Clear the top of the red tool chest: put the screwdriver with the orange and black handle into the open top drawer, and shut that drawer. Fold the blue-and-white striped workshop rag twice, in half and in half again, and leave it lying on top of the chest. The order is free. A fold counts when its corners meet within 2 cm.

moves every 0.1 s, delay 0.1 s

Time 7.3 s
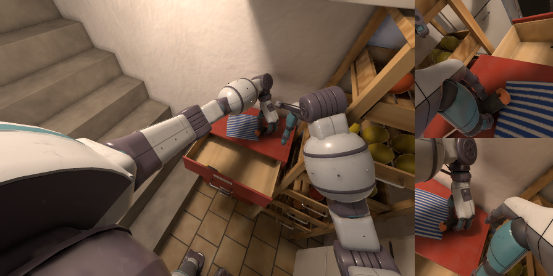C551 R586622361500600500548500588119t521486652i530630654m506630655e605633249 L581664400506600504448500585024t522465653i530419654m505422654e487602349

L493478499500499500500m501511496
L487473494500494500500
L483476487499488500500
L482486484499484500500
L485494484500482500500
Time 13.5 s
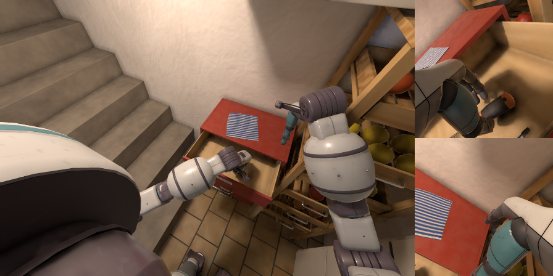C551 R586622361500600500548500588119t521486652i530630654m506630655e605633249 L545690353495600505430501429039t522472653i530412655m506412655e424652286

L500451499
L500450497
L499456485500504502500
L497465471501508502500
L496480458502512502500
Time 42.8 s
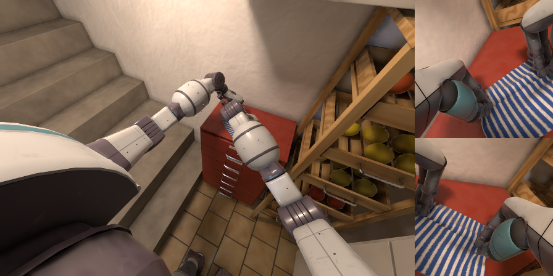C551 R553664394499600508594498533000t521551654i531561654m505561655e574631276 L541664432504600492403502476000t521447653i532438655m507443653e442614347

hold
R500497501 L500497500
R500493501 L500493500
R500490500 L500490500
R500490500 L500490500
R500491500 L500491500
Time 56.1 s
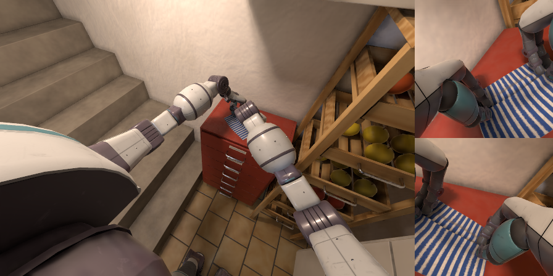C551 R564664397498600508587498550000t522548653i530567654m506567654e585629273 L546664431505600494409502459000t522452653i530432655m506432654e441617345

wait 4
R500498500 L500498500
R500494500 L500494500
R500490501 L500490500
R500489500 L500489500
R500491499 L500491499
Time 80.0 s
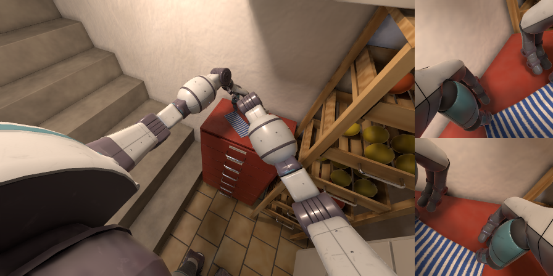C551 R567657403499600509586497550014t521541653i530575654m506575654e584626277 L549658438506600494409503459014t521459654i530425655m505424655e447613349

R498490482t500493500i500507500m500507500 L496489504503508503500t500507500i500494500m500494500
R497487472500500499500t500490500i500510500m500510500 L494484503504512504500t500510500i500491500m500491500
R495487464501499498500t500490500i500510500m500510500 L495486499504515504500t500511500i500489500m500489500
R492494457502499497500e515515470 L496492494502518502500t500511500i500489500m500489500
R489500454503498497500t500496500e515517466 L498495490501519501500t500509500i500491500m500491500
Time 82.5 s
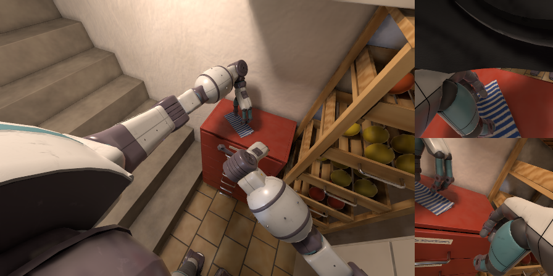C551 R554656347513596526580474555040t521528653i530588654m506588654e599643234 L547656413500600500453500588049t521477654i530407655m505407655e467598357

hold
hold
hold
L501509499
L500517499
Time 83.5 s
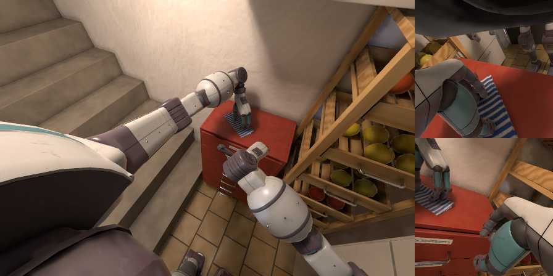C551 R555656347513596526580474555040t521528653i530588654m506588654e599643234 L547665413499600500454500589049t521477654i530407655m505407655e469599356

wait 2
Lt501501500m501499500
hold
L499503500
L499504500m500499500
Lt501501499
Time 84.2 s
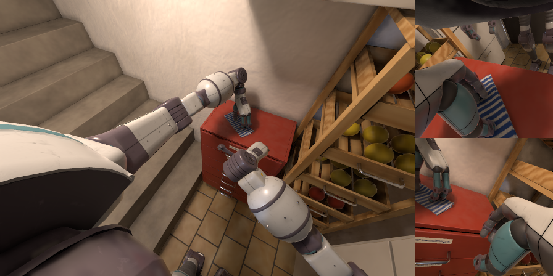C551 R555656347513596526580474555040t521528653i530588654m506588654e599643234 L548665413500600500454500589049t521477653i530407655m506407654e469599356

hold
hold
Li500499500
R500499501 Lt500499500i500501500m500501500
Lt500496501i500504500m500504500
hold
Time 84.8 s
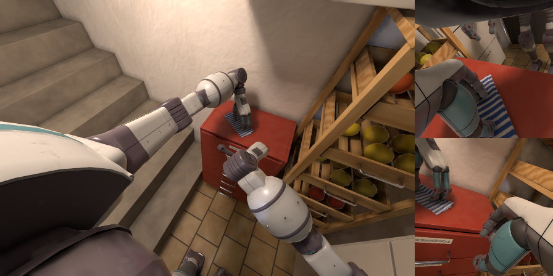C551 R554656347513596526580474555040t521528653i530588654m506588654e599643234 L548665413500600499454501589049t521478652i530408654m506407654e470599356

Li500504500m500504500
Lt500495500i500504500m500504500
Li500504500m500504500
Lt500495500i500504500m500504500
Lt500495500i500504500m500504500
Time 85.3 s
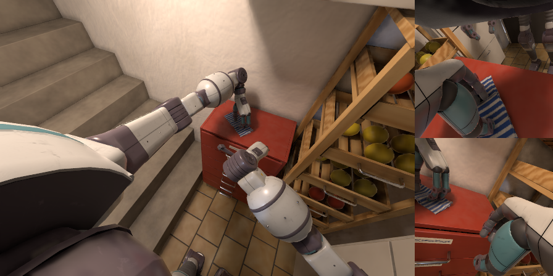C551 R554656347513596526580474555040t521528653i530588654m506588654e599643234 L547665413499600500454500589040t521474653i530413654m506413654e469599356

Li500504500m500504500
Lt500495500i500504500m500504500
Lt500495500i500504500m500504500
Lt501494500i500504500m500504500
Lt501494500i500504500m500504500
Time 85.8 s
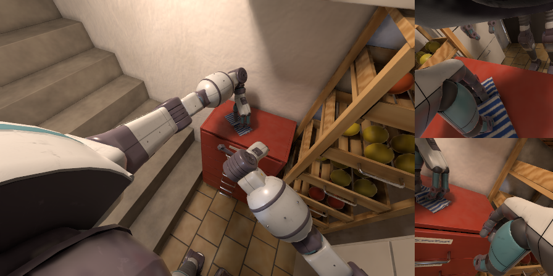C551 R554656347513596526580474555040t521528653i530588654m506588654e599643234 L547665413499600500454500589030t521470653i530419654m506419654e469599356

Lt501494499i500504500m500504500
Lt500494499i500504500m500504500
Lt500495500i500504500m500504500
Li500504500m500504500
Lt500497500i500504500m500504500
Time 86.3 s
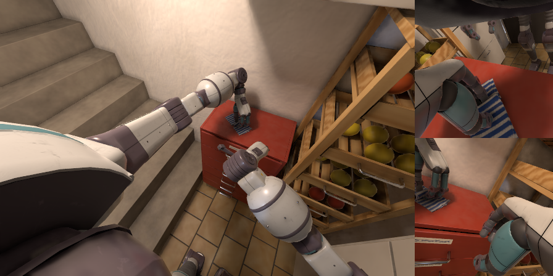C551 R554656347513596526580474555040t521528653i530588654m506588654e599643234 L547665413499600500454500589016t521462653i530425654m506425654e469599356

Lt500495500i500504500m500504500
Lt500495500i500504500m500504500
Lt500495500i500504500m500504500
Lt500495500i500504500m500504500
Lt500494500i500504500m500504500
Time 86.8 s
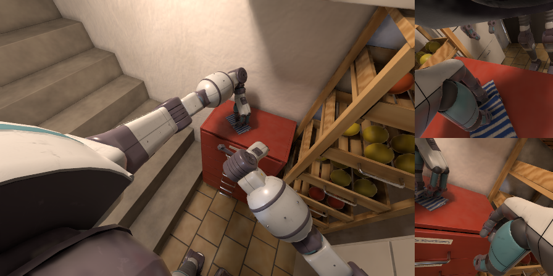C551 R554656347513596526580474555040t521528653i530588654m506588654e599643234 L547665413499600500454500589006t521458653i530431654m506431654e469599356

Lt500494500i500505500m500504500
Lt500494500i500505500m500504500
Lt500493499i500505499m500505500
Lt501492497i500505498m500502499
Lt502479493i499513495m500506497
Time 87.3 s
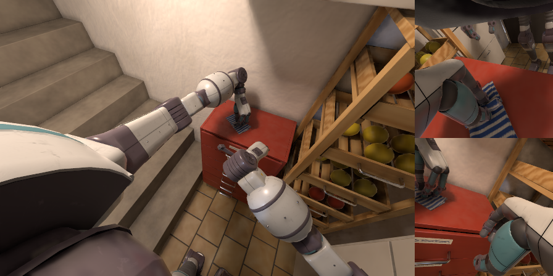C551 R555656347513596526580474555040t521528653i530588654m506588654e599643235 L547665413499600500454500589000t521455655i530435655m506437655e469599356

Lt503469488i499520492m501509495
Lt504466486i498522490m501510495
Li498522490
hold
Li496520491
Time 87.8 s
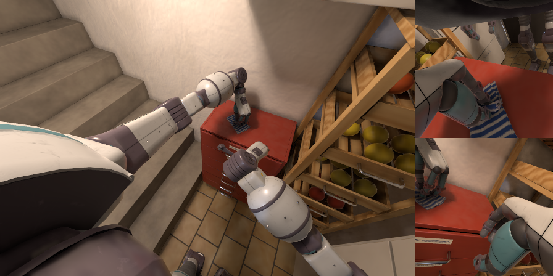C551 R555656347513596526580474555040t521528653i530588654m506588654e599643234 L547665413499600500454500589000t520453654i532437655m507438654e469599356

hold
hold
Li500522490
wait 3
L500496500
L500488500
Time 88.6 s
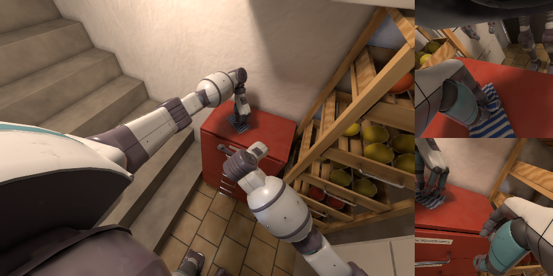C551 R554656347513596526580474555040t521528653i530588654m506588654e599643234 L547665413499600500454500589000t519453654i529436655m506438654e469599356

L500483501
L500484500
L500492498
L500498499
hold
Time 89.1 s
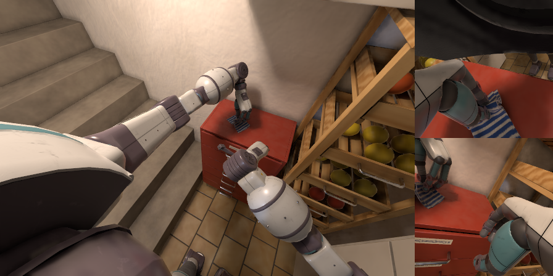C551 R554656347513596526580474555040t521528653i530588654m506588654e599643235 L547658413500600500454500589000t519453654i529436655m506438654e467598357

hold
hold
hold
hold
L500501499
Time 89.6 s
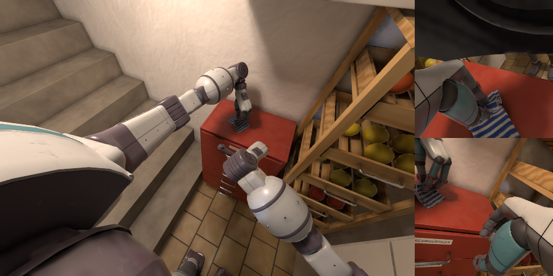C551 R554656347513596526580474555040t521528653i530588654m506588654e599643234 L547658413500600500454500589000t519453654i529436655m506438654e468598357

hold
hold
hold
L500490500500498500500
L500479500500496500500
L500471500500494500500
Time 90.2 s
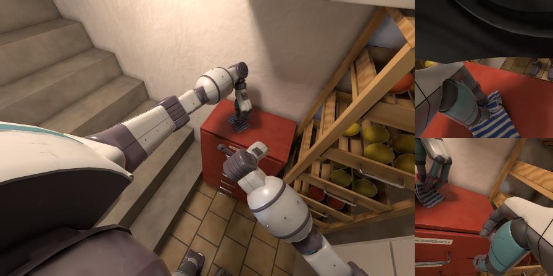C551 R554656347513596526580474555040t521528653i530588654m506588654e599643234 L547657413500600500453500588000t519453654i529436655m506438654e467598357

L500472499499492499500
L502477498497489497500
L503484498495487494500
L504492497495486492500
L505497496495486492500
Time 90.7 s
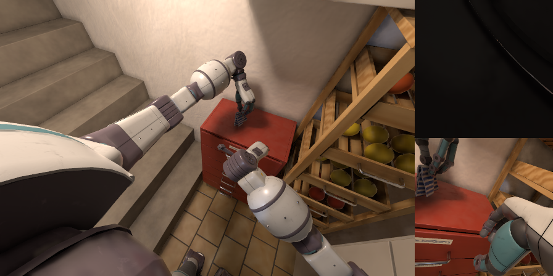C551 R554656347513596526580474555040t521528653i530588654m506588654e599643234 L549643412506600496437507577000t519453654i529436655m506438654e458601356

L505499496494486492500
L505498496494486491500
L505499496494485491500e481518488
L505499496494485491500
L504499496495486492500
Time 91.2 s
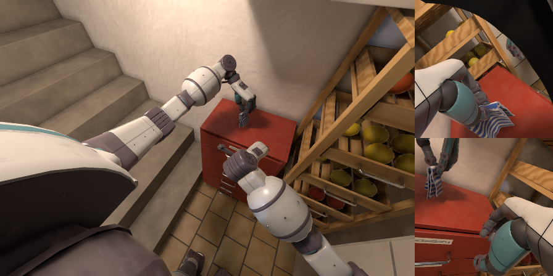C551 R554656347513596526580474555040t521528653i530588654m506588654e599643234 L552642410520597490422523559000t519453654i529436655m506438654e451608352

L504500495495488492500
L503500496496490494500
L502500498497493495500
L501499499499496497500
hold
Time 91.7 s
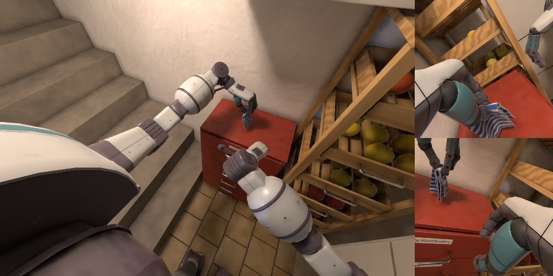C551 R554656347513596526580474555040t521528653i530588654m506588654e599643234 L555640408534593488416536540000t519453654i529436655m506438654e445616346

hold
L501501500
hold
hold
hold
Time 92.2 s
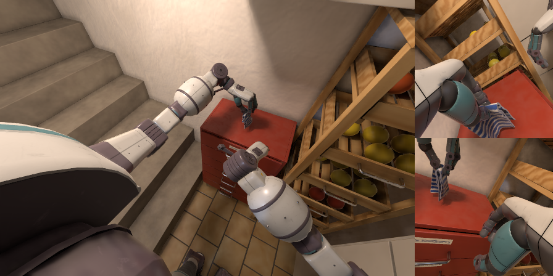C551 R554656347513596526580474555040t521528653i530588654m506588654e599643234 L555641408535593488416537539000t519453654i529436655m506438654e445617345

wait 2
L499501500
L496505501499500497500
L492510503498500494500
L487513504497500493500
L483510506498500494500
L481508507499500496500
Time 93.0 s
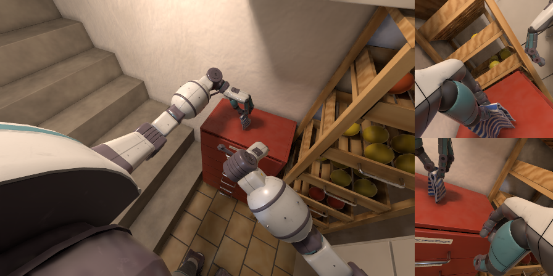C551 R554656347513596526580474555040t521528653i530588654m506588654e599643234 L551644409543589485419545538000t519453654i529436655m506438654e443619343

L480508506499500498500
L480508506499500499500
L480507507499500499500
L481508507499500499500
L482510506500500499500
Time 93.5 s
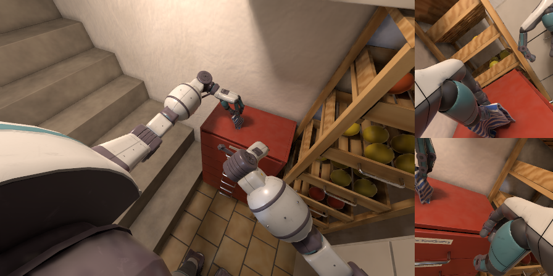C551 R554656347513596526580474555040t521528653i530588654m506588654e599643234 L540648413546587484421549537000t519453654i529436655m506438654e439620341

L482512505500500499500
L483513505
L485514505
L485514505
L485514505
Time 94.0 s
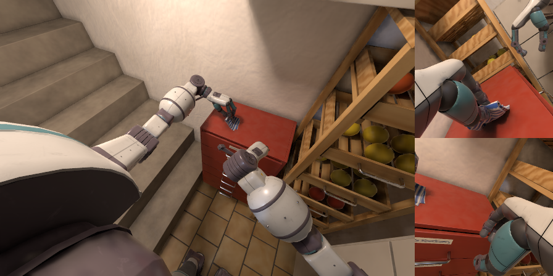C551 R554656347513596526580474555040t521528653i530588654m506588654e599643234 L531655415547587484421550537000t519453654i529436655m506438654e436621341

L485514505
L485514505
L484514506
L485511505
L487506504
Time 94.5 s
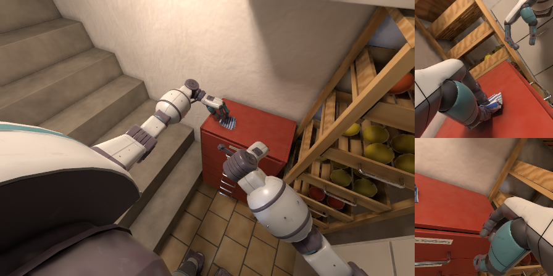C551 R554656347513596526580474555040t521528653i530588654m506588654e599643234 L523663418547587484421550537000t519453654i529436655m506438654e434621340

L492502503
hold
L501501500
hold
L501500500
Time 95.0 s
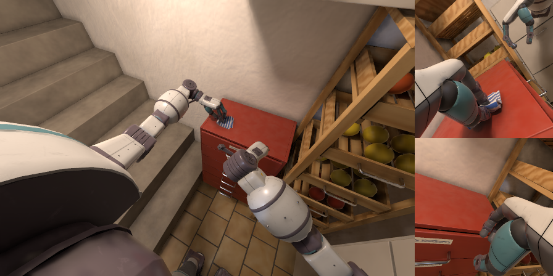C551 R554656347513596526580474555040t521528653i530588654m506588654e599643234 L520663419547587484421549537000t519453654i529436655m506438654e433620341

L505495498500500501500
L510489497501500502500e496498501
L513485496501500502500
L512484496501500502500
L513485495500500502500
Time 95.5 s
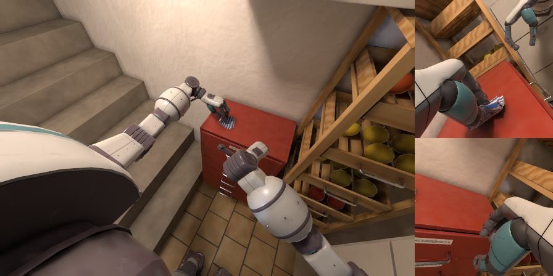C551 R554656347513596526580474555040t521528653i530588654m506588654e599643234 L525658417544589485420546538000t519453654i529436655m506438654e432619341

L513485496500500502500
L514486496501500503500
L514486495501500503500
L514486495501500503500
L514486495501500503500
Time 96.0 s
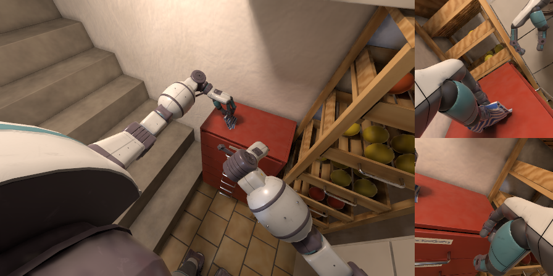C551 R554656347513596526580474555040t521528653i530588654m506588654e599643234 L532650415539591486417541538000t519453654i529436655m506438654e434618343

L514486496501500503500
L512488496501500503500
L507494498
L502498499
hold
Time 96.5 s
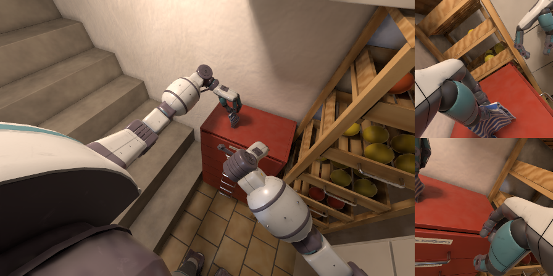C551 R554656347513596526580474555040t521528653i530588654m506588654e599643234 L537646414535593488416537539000t519453654i529436655m506438654e435617344

hold
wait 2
L501499500
L505493502
L510487504
L516488507
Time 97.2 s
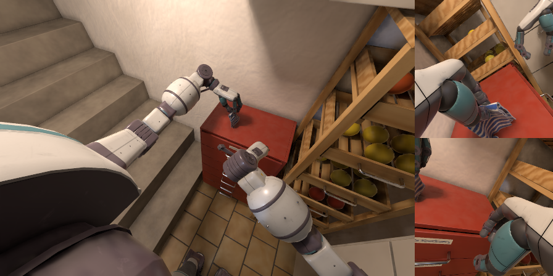C551 R554656347513596526580474555040t521528653i530588654m506588654e599643234 L538644414536593488416538539000t519453654i529436655m506438654e436616344

L521494509
L524500510
L521502510
L509506505
L496509499
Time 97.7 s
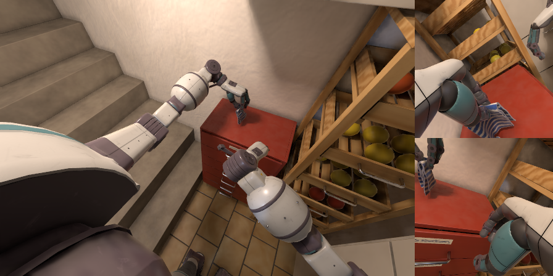C551 R554656347513596526580474555040t521528653i530588654m506588654e599643234 L548642418535593487416538539000t519453654i529436655m506438654e447612349

L486509496
L484505495
L484504494500500499500
L485505494499500498500
L485506494
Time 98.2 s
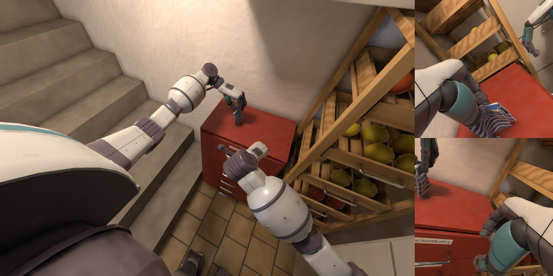C551 R555656347513596526580474555040t521528653i530588654m506588654e599643234 L543645417536593488416538539000t519453654i529436655m506438654e442615346

L485504495500500499500
L485505495500500499500
L486504495
L492503497
L498500499
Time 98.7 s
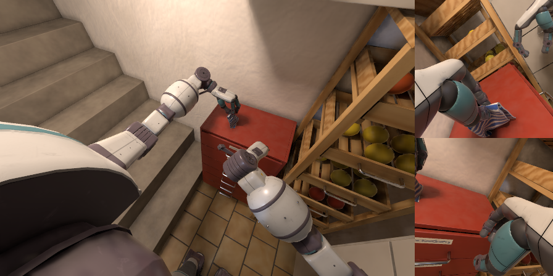C551 R554656347513596526580474555040t521528653i530588654m506588654e599643234 L535648414538592487417540538000t519453654i529436655m506438654e434618342

Le498498502
L500501500499500500500
hold
hold
hold
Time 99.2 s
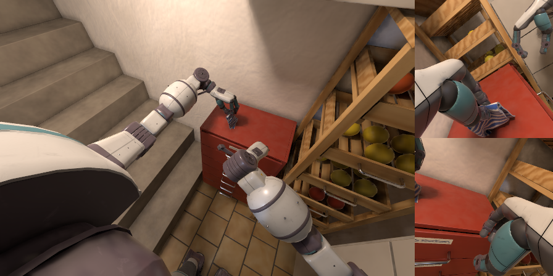C551 R554656347513596526580474555040t521528653i530588654m506588654e599643234 L534648413538592487417540538000t519453654i529436655m506438654e433618342

hold
hold
L501499500
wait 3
L499500499
L498501494
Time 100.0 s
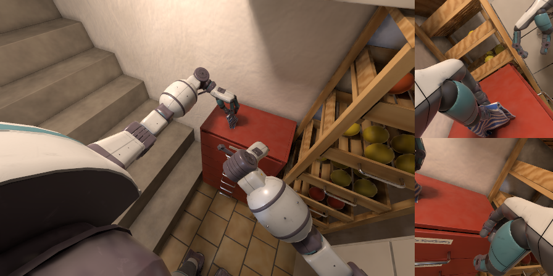C551 R554656347513596526580474555040t521528653i530588654m506588654e599643234 L534648413538592487417540538000t519453654i529436655m506438654e433618343

L496501488
L495502485
L495501485
L496501485
L497501486
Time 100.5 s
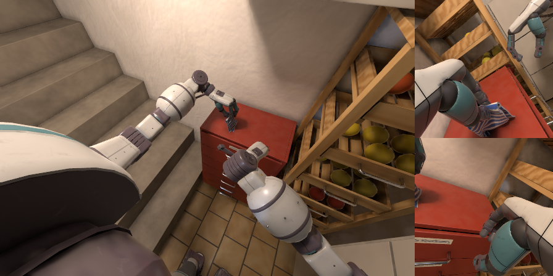C551 R554656347513596526580474555040t521528653i530588654m506588654e599643234 L532648407538592487417540538000t519453654i529436655m506438654e429621339

L498501492
L499500497
hold
hold
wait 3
L504497501
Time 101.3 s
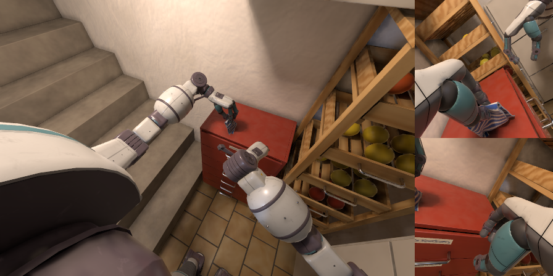C551 R554656347513596526580474555040t521528653i530588654m506588654e599643234 L531649404538592487417540538000t519453654i529436655m506438654e426622337

L508495503501500501500
L510495504501500502500
L510497503
L510498503500500501500
L510498504
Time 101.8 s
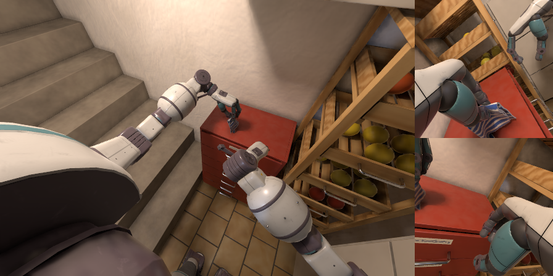C551 R554656347513596526580474555040t521528653i530588654m506588654e599643234 L536647405536592487416538538000t519453654i529436655m506438654e429621339

L510499505501500501500
L509501504
L505500502
hold
hold
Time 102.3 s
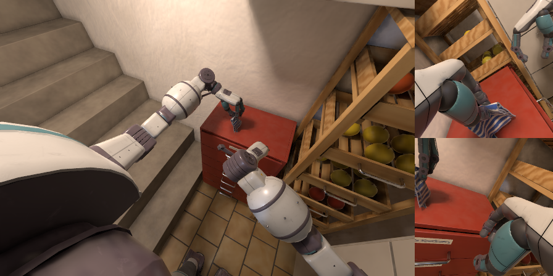C551 R554656347513596526580474555040t521528653i530588654m506588654e599643234 L539646407535593488416537539000t519453654i529436655m506438654e433620341

hold
hold
L501497502501500504500
L502494504503500508500
L504491506504500512500
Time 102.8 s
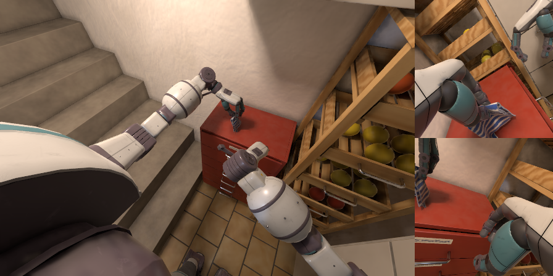C551 R554656347513596526580474555040t521528653i530588654m506588654e599643234 L540646407532594489414533539000t519453654i529436655m506438654e433619341

L504491506505500516500
L504490507506500517500
L504491507506500518500
L506496506506500518500
L508500505506500517500
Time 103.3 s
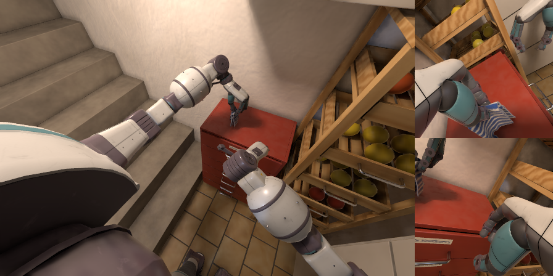C551 R554656347513596526580474555040t521528653i530588654m506588654e599643234 L540642411503600499409503541000t519453654i529436655m506438654e438609350

L510504503505500514500
L512505502504500511500
L514505501502500506500
L516506499
L516507497
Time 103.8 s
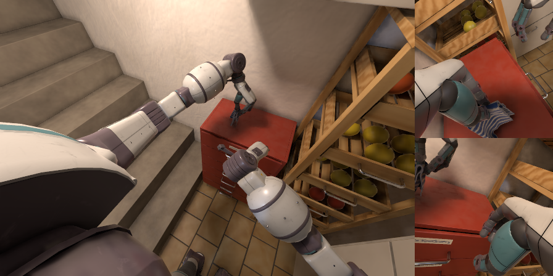C551 R554656347513596526580474555040t521528653i530588654m506588654e599643234 L546644413483598505410483541000t519453654i529436655m506438654e448603355

L516507497
L516506497
L514505498
L509503499
hold
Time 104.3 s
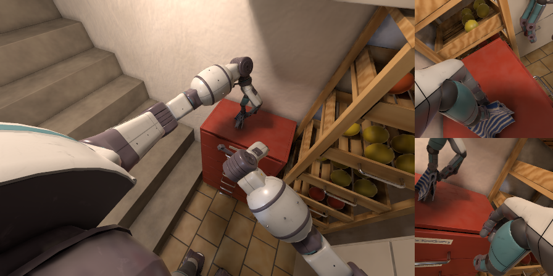C551 R554656347513596526580474555040t521528653i530588654m506588654e599643234 L554647412483598505410483541000t519453654i529436655m506438654e456604355

hold
hold
hold
hold
L499500500499500497500
L499500500498500492500
